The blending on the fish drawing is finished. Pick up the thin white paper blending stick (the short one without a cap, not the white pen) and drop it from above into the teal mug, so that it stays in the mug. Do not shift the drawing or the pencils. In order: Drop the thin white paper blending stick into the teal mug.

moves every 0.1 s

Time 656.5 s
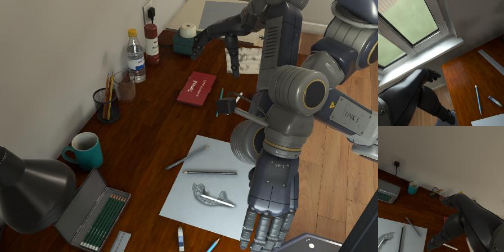C544 R513626429486599497416490554096t515488623i521606624m504606625r487607622l472604602e532626364 L525641334491599513520489597096t515512623i521394624m504394625r487393622l472396602e596633372

R502499500 L501499499
Rm500498500
R501499499i498500500m500481499r500489501l500498501 L502500500
Ri496500500m500456485r500458494l502476507 L502500500
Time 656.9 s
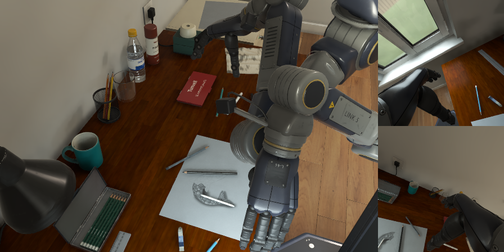C544 R513626429486599497416490554096t515488623i521606624m504600625r487604622l472604603e531626364 L525641334491599513520489597096t515512623i521394624m504394625r487393622l472396602e596633372

Ri495500500m502446462r502437467l506446496
Rm502460457r503451448l507440468
Ri498500500m502484470l505463455
Rl501490466
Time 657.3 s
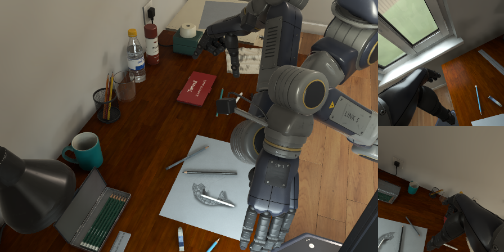C544 R513626429486599497416490554071t515488623i516605624m506544580r490540572l479538570e532626364 L525641334491599513520489597096t515512623i521394624m504394625r487393622l472396602e596633372

Rm500499494l500500486
Rt500501500i500499500m500500496r500500495l500501494
R497504498499498500500t500509501i500491501m500500497e504499495
R490511496498494500500t500514501i500488501e508496489
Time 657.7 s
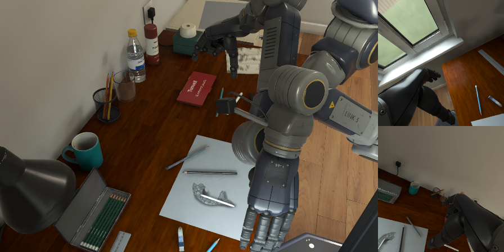C544 R512627429487599495415491552063t515494624i515599625m506544575r490540567l479539560e532626363 L525641334491599513520489597096t515512623i521394624m504394625r487393622l472396602e596633372

R484518493498490499500t500514499i500485495e511492485
R481524490497486498500t500512493i500486489e509490486
R481528487496483498500t500513485i500487483e505496494
R484528487496482498500t501510485i501489488e501499499
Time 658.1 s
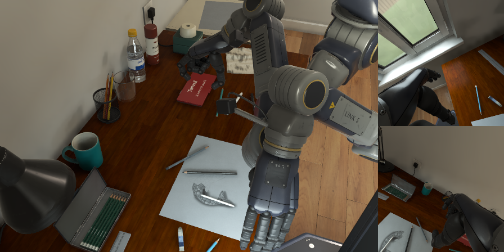C544 R503639424492599487405496532034t516513614i516579610m506544575r490540566l479539560e535623358 L525641334491599513520489597096t515512623i521394624m504394625r487393622l472396602e596633372

R487527487496482498500t501511489i501490494e499499501
R490526487495482498500t501511495i501490499e497501503
R494526486495482498500t501510498i502488500e497505505
R496525486496482498500t501509500i501489500e497504505
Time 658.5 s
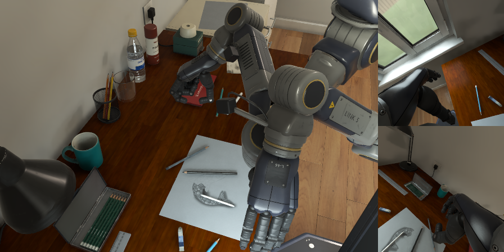C544 R499651418500598479400501504015t517525606i518565608m506544575r490540566l479539560e534623359 L525641334491599513520489597096t515512623i521394624m504394625r487393622l472396602e596633372

R497525486496482498500t501506500i501495500e496501504
R498524487495483498500t500504500i500497500e495500505
R500524487495483497500e495500506
R502524487496482497500t500502498i501492497m500500498r500501498l500500499e494495504
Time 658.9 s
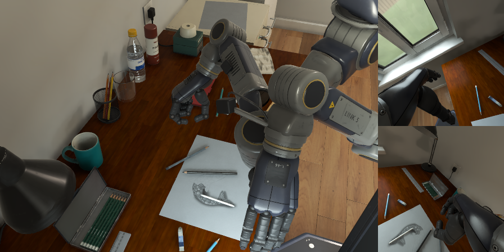C544 R499662412511596474403505477007t517530606i518561608m506544574r490540566l479539560e532624362 L525641334491599513520489597096t515512623i521394624m504394625r487393622l472396602e596633372

R503524487496482498500t500501500i500499500m500500499r500501500l501500500e491488504
R503524486495483498500t500503500i500501500m500500501e490486504
R504523486495483498500t501508497i501494497m500500499r500500499l500500499e490487506
R506523487496482498500t500502500i500501500m500500501r500499500l499500500e491489506
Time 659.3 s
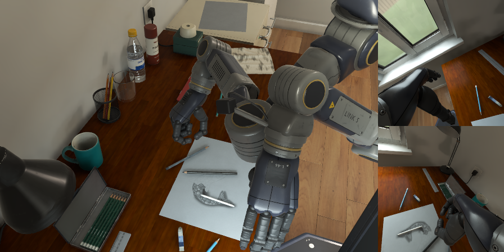C544 R500673406522593471413506451000t518536604i519556606m506543573r490541565l479539559e528619364 L525641334491599513520489597096t515512623i521394624m504394625r487393622l472396602e596633372

R507523487496482498500l500500501e491490507
R508524487496482497500r500500501l500500501e491491508
R509525486495482497500e491493509
R510526486495483498500e492495509
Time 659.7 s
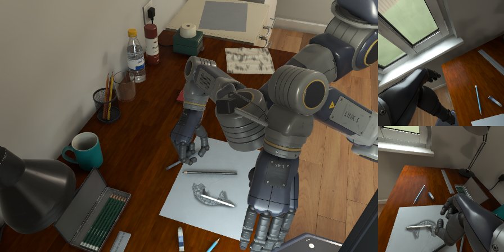C544 R504684400534590472430504429003t517534606i518560607m506544575r490540566l478539560e524615367 L525641334491599513520489597096t515512623i521394624m504394625r487393622l472396602e596634372

R511528487496483498500e494500509
R513529486496482498500e498508507
R515531486496482498500e503518504
R517532487496483498500e506524503
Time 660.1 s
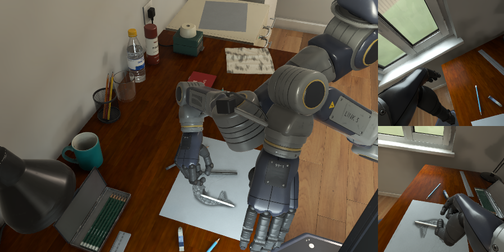C544 R510698394544587477452501412003t517534606i518560607m506544575r490540566l478539560e523618370 L525641334491599513520489597096t515512623i521394624m504394625r487393622l472396602e596633372

R517529489497487498500e507522502
R514523492498493499500e506515501
R509514495499497500500
R505505498
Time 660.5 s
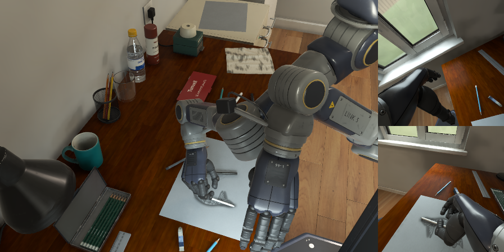C544 R515707391548585480462499408003t517534606i518560607m506544575r490540566l478539560e526626371 L525641334491599513520489597096t515512623i521394624m504394625r487393622l472396602e596633372

hold
hold
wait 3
R501498499
hold
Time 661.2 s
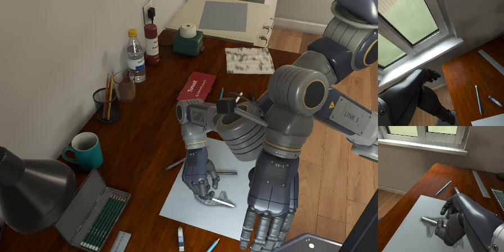C544 R515707391547586480461499408003t517534606i518560607m506544575r490540566l478539560e526626370 L525641334491599513520489597096t515512623i521394624m504394625r487393622l472396602e596634372

hold
R501500500
R500507501
R500514501
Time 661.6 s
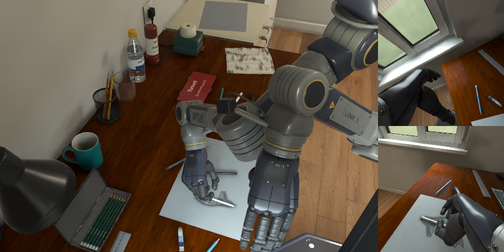C544 R515709391547586480461499408003t517534606i518560607m506544575r490540566l478539560e526626371 L525641334491599513520489597096t515512623i521394624m504394625r487393622l472396602e596633372

R500517501
R501517501500499500500
R501514500
R501509499
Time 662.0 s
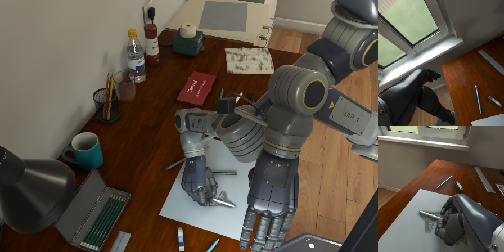C544 R515716392548585480462499407003t517534606i518560607m506544575r490540566l478539560e527631374 L525641334491599513520489597096t515512623i521394624m504394625r487393622l472396602e596633372

R501504499
hold
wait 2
Rt500505500i500496500
hold
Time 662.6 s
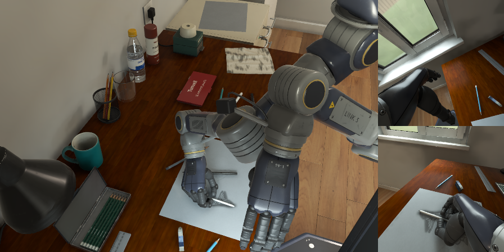C544 R515717392548586480462499407001t517535606i518559607m506544575r490540566l478539560e527632374 L525641334491599513520489597096t515512623i521394624m504394625r487393622l472396602e596634372

Ri500496500
Ri500495500
hold
Rt500497500i500500499
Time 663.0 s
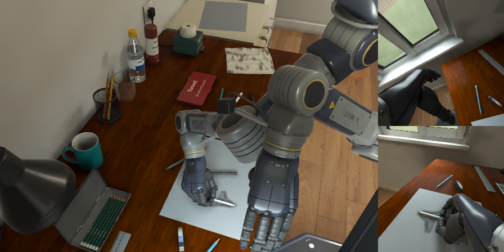C544 R515717392548586480462499407000t517538607i519555608m506543574r490540566l478539560e527632374 L525641334491599513520489597096t515512623i521394624m504394625r487393622l472396602e596634372

Rt501500498i501499498m500500499r500500499l501500499
Rt501503498i501496498m500500497r500500497l501500497
hold
Rm500500497r500500497l501500497
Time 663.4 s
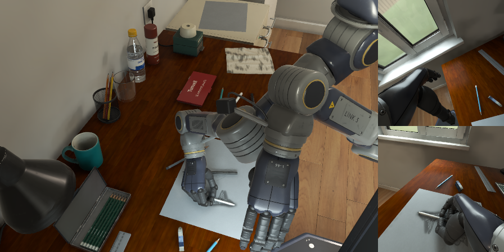C544 R515717392548586480462499407000t518537606i519553607m506544572r490540564l479539558e527632374 L525641334491599513520489597096t515512623i521394624m504394625r487393622l472396602e596633372

R501500500m500500497r500500497l500500497
Rt501503499i500499500m500500497
Rt500503499m500500497r499501498l500501499
R501498500l500501499
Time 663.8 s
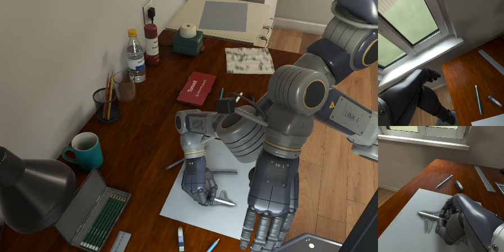C544 R515717392548586480462499407000t517537606i520552606m506544568r490540561l479539555e527632374 L525641334491599513520489597096t515512623i521394624m504394625r487393622l472396602e596633372

R501494499t500502499
R501488499501500502500e499491494
R499481500502501505500t500501500i500499500m500500501e500485488
R496475501504501510500e502482483
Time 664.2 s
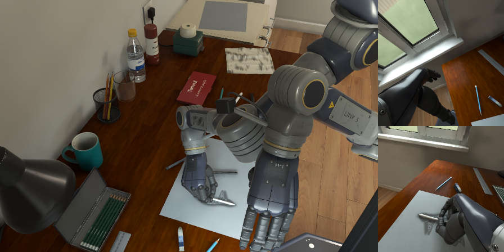C544 R514713392546587481462500408000t517539606i519552607m506544567r490541560l478540554e527628371 L525641334491599513520489597096t515512623i521394624m504394625r487393622l472396602e596633372

R493471503506501514500t500502499e505480479
R493476503505501512500t500503499i500498499m500500499r500501500
R497488501i500497499r500501499
Rt501503499m500501498r500501498l500501499
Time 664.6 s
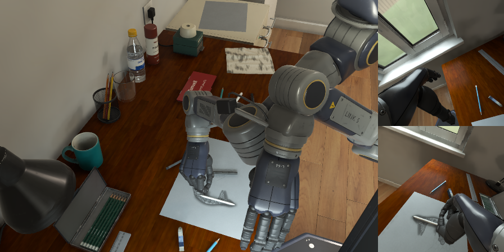C544 R511703393530594487460500408000t517540606i519551607m506544567r490541560l478540554e528622365 L525641334491599513520489597096t515512623i521394624m504394625r487393622l472396602e596634372

R501500500500500500500m500501498l500501498
Ri501497499
R503503498500499500500i500498499l501500500
R508509497500497501500t500499500i500503500m500499503r500500502l500500502
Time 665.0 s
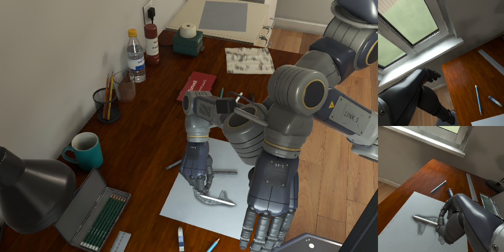C544 R511704393530594487461500408000t518540606i520551607m506545565r490542558l478541553e529622365 L525641334491599513520489597096t515512623i521394624m504394625r487393622l472396602e596633372

R509516496501495501500t500495500i499508500m500500505r500499504l501498505
R507520497501494501500t500494501i499509501m500501505l500499503
R504520498500495501500m500501504e502511504
R503518500t500498500r500500502l500500502e500508506
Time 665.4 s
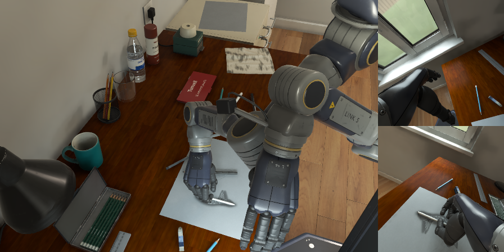C544 R514712392530595490468500405003t518534607i518560608m506545571r490541562l478540556e531627365 L525641334491599513520489597096t515512623i521394624m504394625r487393622l472396602e596634372

R502514500m500500502e500507505
R501510500r500500502e500505503
R501506500m500499501r500500502l500500501
hold
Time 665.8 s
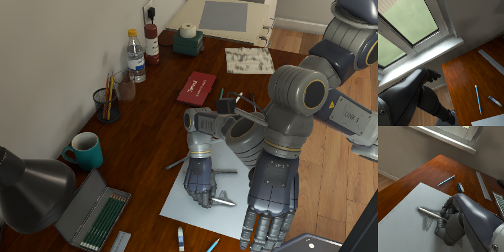C544 R514717392530595490468500405004t518534606i518561608m507545573r490541564l478540558e531630367 L525641334491599513520489597096t515512623i521394624m504394625r487393622l472396602e596634372

R501500499m500499501l501500501
Rr500499501
hold
Rt500504500i500495499
hold
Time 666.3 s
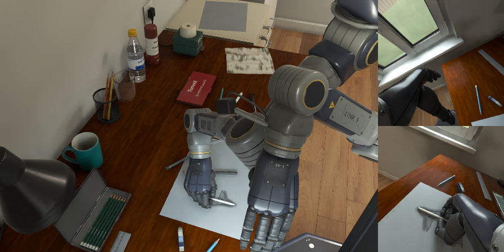C544 R514717392530595490468499405000t518536606i518558608m507544574r490540566l479539559e531630367 L525641334491599513520489597096t515512623i521394624m504394625r487393622l472396602e596634372

Ri501495500
Rt500502500i501495500
Ri501495500
Rt500502500
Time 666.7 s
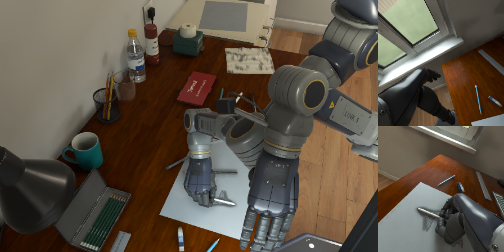C544 R514717392530595490468500405000t518538607i519553608m507544574r490540566l479539559e531630367 L525641334491599513520489597096t515512623i521394624m504394625r487393622l472396602e596634372

Rt500499499i500499499
Rt500503498i500495497m500500498r500501498l500500498
Rt500504498m500500497r500500497
Ri501495498m500500497r500500497l500500497
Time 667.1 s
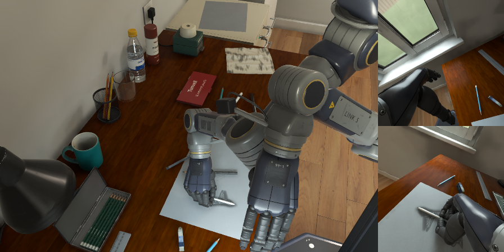C544 R514717392530595490468500405000t517537606i519552608m507544572r490540564l479540558e531630367 L525641334491599513520489597096t515512623i521394624m504394625r487393622l472396602e596634372

Rm500500497r500500497
Rm500500497r500500497l501500498
Rm500500497r500500497l501501498
hold
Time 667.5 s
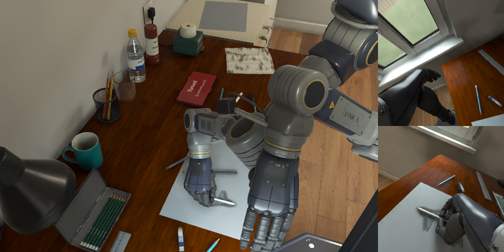C544 R514717392530595490468499405000t517537607i519552608m507544568r490540561l479540555e531630367 L525641334491599513520489597096t515512623i521394624m504394625r487393622l472396602e596634372

Rm500500497r500501498l500500498e503504500
Re509510498
Rm500501498r500501498l500501498e512514497
R502498500
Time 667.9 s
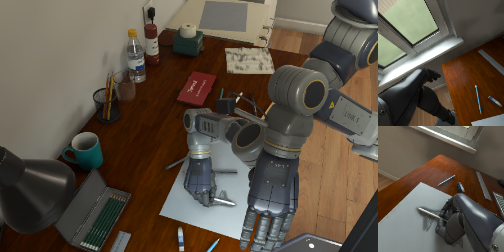C544 R514717392530595490469500405000t517537607i519552608m507544565r490541558l479541553e534633366 L525641334491599513520489597096t515512623i521394624m504394625r487393622l472396602e596633372

R501494500e505503497
R500488499501500503500m500500499r499501499e504498494
R500481500502500506500e505492489
R497475501504500510500e506488485
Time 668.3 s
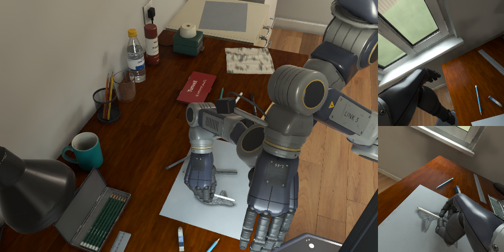C544 R513712392526596491468500405000t517537607i519552608m507545564r490542557l479541552e536633363 L525641334491599513520489597096t515512623i521394624m504394625r487393622l472396602e596633372

R492471502505500514500e505483483
R493476502504500512500e502482487
R497488501502500506500e500489494
hold
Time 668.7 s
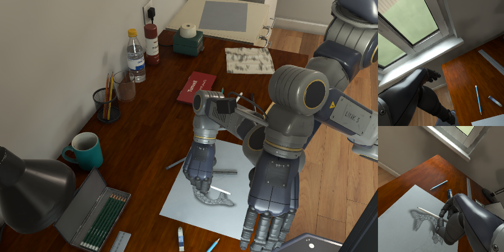C544 R510703393510599497468500405000t517537607i519552608m507544564r490542557l479541552e538626358 L525641334491599513520489597096t515512623i521394624m504394625r487393622l472396602e596633372

hold
R501500500
R498496501
R492489503501501502500e501502500
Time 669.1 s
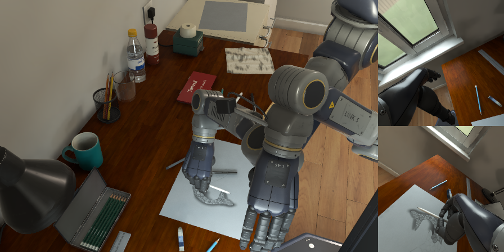C544 R509702394510599497468500405000t517537607i519552608m507544564r490542557l479541552e537626358 L525641334491599513520489597096t515512623i521394624m504394625r487393622l472396602e596633372

R482482507502501505500e500503501
R473476511502501507500e494499505
R465474513502502508500e485488508
R461475514503502510500e482482509
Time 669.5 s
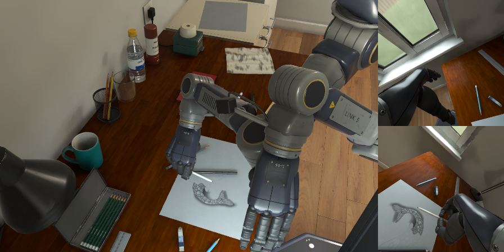C544 R495692399499600500466500406000t517537607i519552608m507544564r490542557l479541552e534624360 L525641334491599513520489597096t515512623i521394624m504394625r487393622l472396602e596633372

R460477515503502511500e484485509
R460479515503502512500e486490511
R459481516504503512500e487492511
R458482516504503513500e489495511
